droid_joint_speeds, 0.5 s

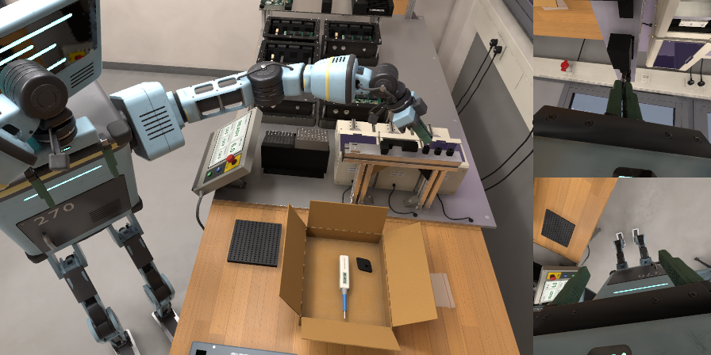R joints 140 4 -63 90 -56 115 -79, 298 22 1313, 0 0 -100, 0 -100 0, 110. L joints -43 108 67 37 -82 53 -7, 521 839 1148, 61 36 -70, -51 86 0, 4. Torso joints 459. Camera 891 -11 1851, -54 43 -73, 62 79 0

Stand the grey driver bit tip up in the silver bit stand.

[0.00, 0.00, 0.00, 0.00, 0.00, 0.00, 0.00, 0.00, -0.04, -0.01, -0.01, 0.02, 0.04, -0.04, 0.00, 0.78, 0.000]
